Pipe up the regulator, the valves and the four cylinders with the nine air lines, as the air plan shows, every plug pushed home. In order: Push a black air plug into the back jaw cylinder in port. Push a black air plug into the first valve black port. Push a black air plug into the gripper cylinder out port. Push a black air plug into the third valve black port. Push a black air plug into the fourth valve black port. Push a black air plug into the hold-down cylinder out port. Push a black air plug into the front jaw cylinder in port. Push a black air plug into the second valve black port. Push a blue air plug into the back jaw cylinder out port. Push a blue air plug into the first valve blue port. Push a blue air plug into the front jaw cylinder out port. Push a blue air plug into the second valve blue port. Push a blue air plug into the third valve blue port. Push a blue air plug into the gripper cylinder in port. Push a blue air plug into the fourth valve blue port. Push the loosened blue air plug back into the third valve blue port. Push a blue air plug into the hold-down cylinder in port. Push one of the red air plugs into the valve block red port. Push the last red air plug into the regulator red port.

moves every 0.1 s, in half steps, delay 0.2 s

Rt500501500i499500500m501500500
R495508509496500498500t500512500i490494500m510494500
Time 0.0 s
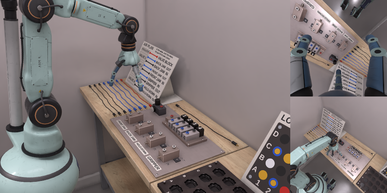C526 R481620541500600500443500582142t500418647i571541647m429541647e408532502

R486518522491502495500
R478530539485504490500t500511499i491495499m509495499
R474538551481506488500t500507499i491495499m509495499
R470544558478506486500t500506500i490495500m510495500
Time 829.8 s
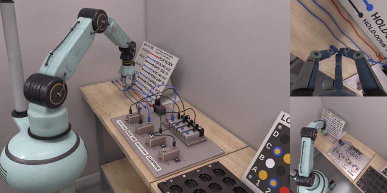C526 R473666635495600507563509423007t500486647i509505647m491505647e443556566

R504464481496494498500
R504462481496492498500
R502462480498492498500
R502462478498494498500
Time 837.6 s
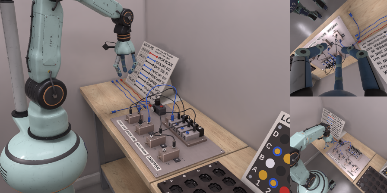C526 R475618570501600501568499573034t500459647i515509647m485509647e420517513

R471544550497510506500
R471544548496508504500
R471546546496506504500
R475546545498506504500
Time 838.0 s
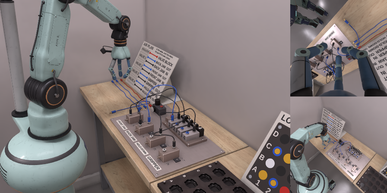C526 R467630582497600496574505567034t500459647i515509647m485509647e425520523

R477552545499508506500
R477558543497508506500
R480562538496508504500
R481562532498508504500
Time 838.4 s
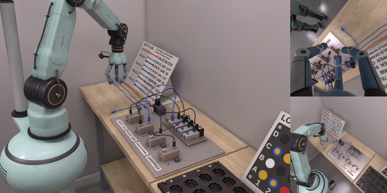C526 R462640590493600494577509563034t500459647i515509647m485509647e430526535

R487564524498508504500
R492570515496506504500
R495576507498504504500
R498576502
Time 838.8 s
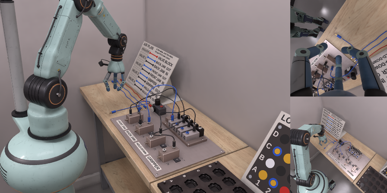C526 R459656596489599491580514558034t500459647i515509647m485509647e435533545

R500576500
R500572498
R500556500
R500536500
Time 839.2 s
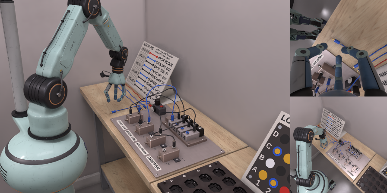C526 R459671596488599492581514557034t500459647i515509647m485509647e440541553

R500520500
hold
hold
hold
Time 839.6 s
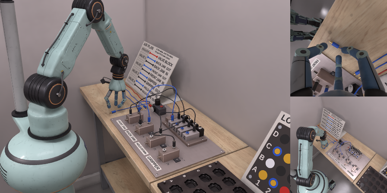C526 R459676596488599492581514557034t500459647i515509647m485509647e441544556

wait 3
R500506500
R500512500500502498500
R500520502
R500522502502502498500
R502520502502502498500
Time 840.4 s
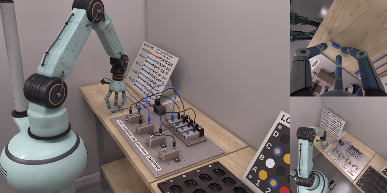C526 R459677596489599492581513557034t500459647i515509647m485509647e442545557

R502514500502502498500
hold
R500502500
hold
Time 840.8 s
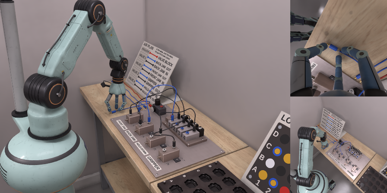C526 R459681596490599493582512556034t500459647i515509647m485509647e442547558

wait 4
R500502502
hold
R500502502
R500502500
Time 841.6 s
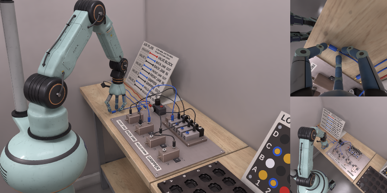C526 R459682596490599494582512556034t500459647i515509647m485509647e442547558

R500504500
R502506500
R502506500
R500506500
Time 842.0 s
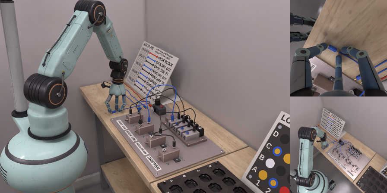C526 R460683596490599494582512556034t500459647i515509647m485509647e443548559

hold
R500502500
R500502500t500500499
Rt500501499
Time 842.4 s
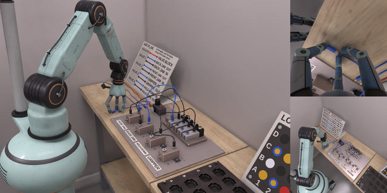C526 R459683596490599494582512556034t500459647i515509647m485509647e443548559

Ri493496500m507496500
hold
Rt500502500i493496500
Ri493496500
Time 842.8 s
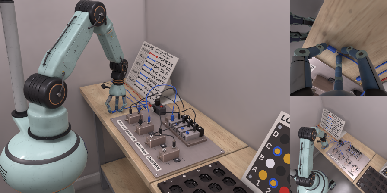C526 R459683596490599494582512556028t500459646i511506647m489506647e443548559

Rt500502501i496498500m502498500
Ri496498499m503498500
Ri498499497
Ri501500498
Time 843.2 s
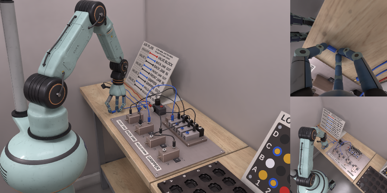C526 R459683597490599494582512556024t500459647i507504648m491505648e443548559

Ri500500498m503498499
Rt500503499i500500499
Rt500503498i499500500
Rm503498499
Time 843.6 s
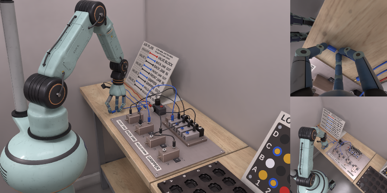C526 R459683596490599493582512556024t500459647i510505647m493505648e443548559

Rt500503498
Rt500502499
Rt500501500m503498499
Rt500499501i505504499m496502500
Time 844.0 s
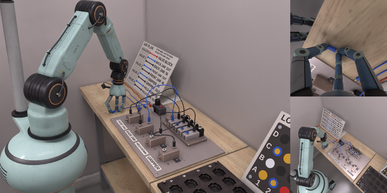C526 R460683596490599494582512556023t500461645i510505647m493504648e443548559

Rt500498503m493504500
Rt500498503
Rt500498503m493504500
Rt500500501m493504500
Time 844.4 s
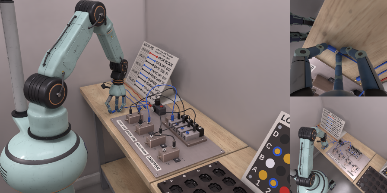C526 R459683596490599493582512556031t500458648i514508646m489506647e443548559

Rt500501499m492505501
Rt500502497m493504502
Rt500501495m496503503
Rm503499502
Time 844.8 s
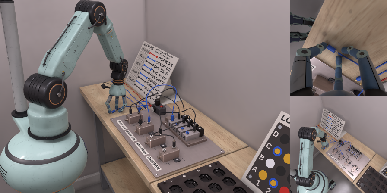C526 R459683596490599493582512556036t500459647i515508646m483510647e443548559

Rt500501496m507497500
Rt500500501m507497500
Rt500499503m507497500
Rm505498500
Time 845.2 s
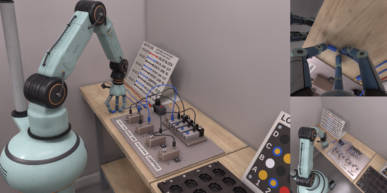C526 R460683596491599494582511556032t500460643i515508646m488507648e443548559

Rt500500502m501500501
R498496498m497503501
R496490498m491505501
R498490498m493504500
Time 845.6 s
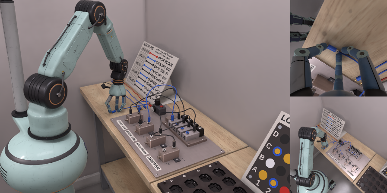C526 R459683596490599493582512556030t500459647i515508646m491506648e443548559

Rm496501499
hold
Rm500499499
hold
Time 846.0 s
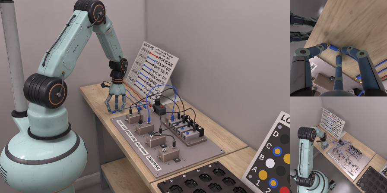C526 R459682596490599494582512556034t500459647i515508646m485509647e442547558

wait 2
R498502502500492498500
R498502504502486498500
hold
R500502500500496500500
R500504500
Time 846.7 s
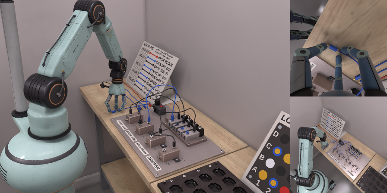C526 R459682597492599494579510561034t500459647i515508646m485509647e442547559

R498504500
R500506500
R500506500
R502504500
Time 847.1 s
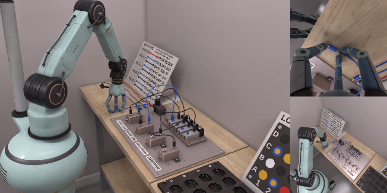C526 R459683597492599493578511561034t500459647i515508646m485509647e442548559

hold
R500502500
hold
Rt500501499
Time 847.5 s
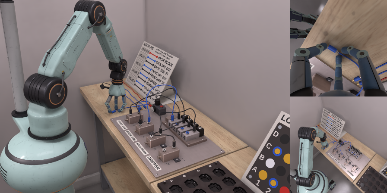C526 R459683597492599493578511561035t500458647i515508646m485509647e442548559

Rt500502499m500500499
Ri493497500m507496500
Rt500502500
Rt500501501m506497501
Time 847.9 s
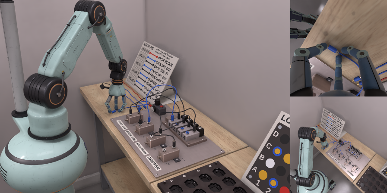C526 R459683597492599493578511561034t500459646i515508646m485508646e442548559

Ri497498500
Rt500500501m503499500
Rt500499501
Rt500498501
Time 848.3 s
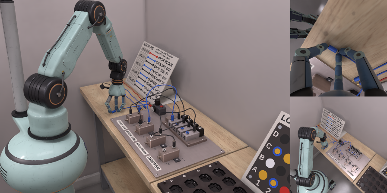C526 R459683597492599493578511561025t500460647i509506647m491505648e442548559

Rt500498500m503499499
Rt500498499m504499499
Rm504498500
Rt500500499
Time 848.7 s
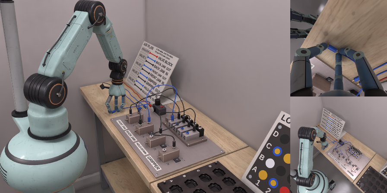C526 R459683597492599493578511561024t500458647i509505647m493504647e442548559

Rt500501499
Rt500503499m502499499
Rt500504500
Rt500504500
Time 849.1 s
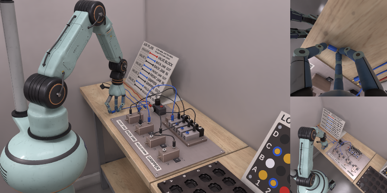C526 R459683597492599493578511561023t500459646i510505647m494504648e442548559

Rt500504501
Rt500504501
Ri501501499m502499499
Rt500503501i505504500m493504500
Rt500502500
Rt500501499i504503500
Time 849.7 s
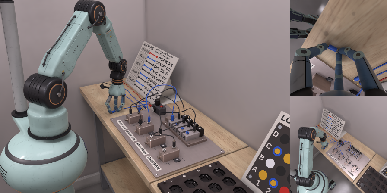C526 R459683596491599493578511561023t500460647i510505647m495504648e442548559

Rt500498498m494503501
Rt500496498i502501500m492504503
Rt500495498i501500500m491505503
Rt500497500m491505504
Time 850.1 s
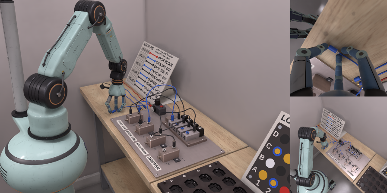C526 R459683597492599493578511561030t500460646i515509647m489507647e442548559

Rt500500501m493505504
Rm496504503
Rt500502501m498503503
Rm499503503
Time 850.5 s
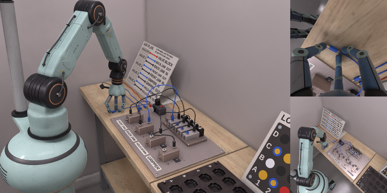C526 R459683597492599493578510561033t500458646i515509647m488508649e442548559

hold
Rm499503502
R500500500m498504501
R500492500m497504500
R500490500m497504499
Rm498500498
Rm499498498
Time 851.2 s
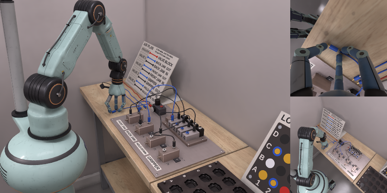C526 R459681596492599493578511561034t500459646i515509647m487511649e442547558

hold
hold
hold
Rm499500499
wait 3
R498502502502498498500
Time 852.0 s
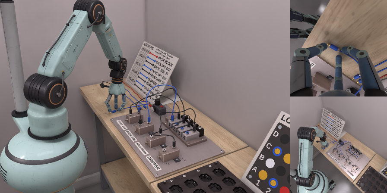C526 R459681596492599493578511561035t500459646i515509647m485509646e442547558

R499504506504496498500
R498502504502496498500
R498502500500498500500
R500504500
R500506500
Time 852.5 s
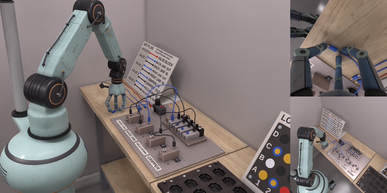C526 R459682597493600495577509563035t500459647i515509647m485509646e441547559

R500506500
R498506500
R500506502
hold
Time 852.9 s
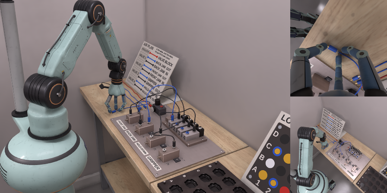C526 R459683597493600495577509563035t500459647i515509647m485509646e442548559

Rt500501500
Ri499501500
Rt500502500i492498500m507496500
hold
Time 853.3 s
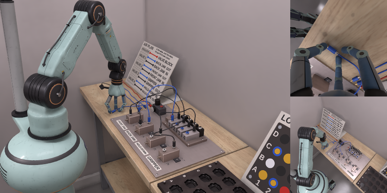C526 R459683597493600495577509563034t500459647i515508646m485509646e442548560

Rm507496500
Rm507496500
Ri497499500
Rt500499500i496499500
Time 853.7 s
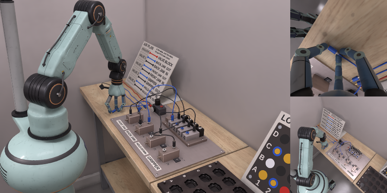C526 R459683597493600495577509563024t500460647i508506647m492505647e442548560

Rt500498500m502499499
Rm501500498
R498502498m498502499
Rm496504499
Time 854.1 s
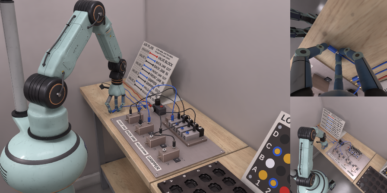C526 R459683598493600495577509563023t500459647i508505648m493504648e442548559

Rm496505499
Rm499502499
Rt500501500m502499500
hold
